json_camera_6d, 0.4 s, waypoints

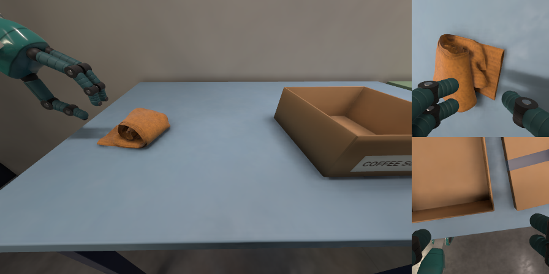R 368 -96 122, 0 80 60, 100 5 -7, 100, tips 0 -59 146, 12 57 147, -12 58 147. L -239 -65 278, 58 64 51, -82 48 33, 43, tips 0 30 146, 12 -30 147, -12 -29 147. Base. Head 9 37. Camera 189, 0 -80 -61
{"right": {"position": [0.368, -0.096, 0.122], "rotation": [0.085, -0.599, 0.797, 0.996, 0.054, -0.066], "gripper": 0.100, "thumb": [0.000, -0.059, 0.146], "index": [0.012, 0.057, 0.147], "middle": [-0.012, 0.058, 0.147]}, "left": {"position": [-0.239, -0.065, 0.278], "rotation": [0.032, 0.603, -0.797, -0.817, 0.475, 0.327], "gripper": 0.043, "thumb": [0.000, 0.030, 0.146], "index": [0.012, -0.030, 0.147], "middle": [-0.012, -0.029, 0.147]}, "base": [0.000, 0.000, 0.000], "head": [0.150, 0.650]}

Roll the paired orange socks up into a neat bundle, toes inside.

{"right": {"position": [0.368, -0.096, 0.122], "rotation": [0.095, -0.599, 0.795, 0.996, 0.057, -0.076], "gripper": 0.100, "thumb": [0.000, -0.059, 0.146], "index": [0.012, 0.058, 0.147], "middle": [-0.012, 0.058, 0.147]}, "left": {"position": [-0.195, -0.087, 0.257], "rotation": [-0.072, 0.604, -0.794, -0.955, 0.188, 0.229], "gripper": 0.049, "thumb": [0.000, 0.034, 0.146], "index": [0.012, -0.033, 0.146], "middle": [-0.012, -0.033, 0.147]}, "base": [0.000, 0.000, 0.000], "head": [0.150, 0.650]}
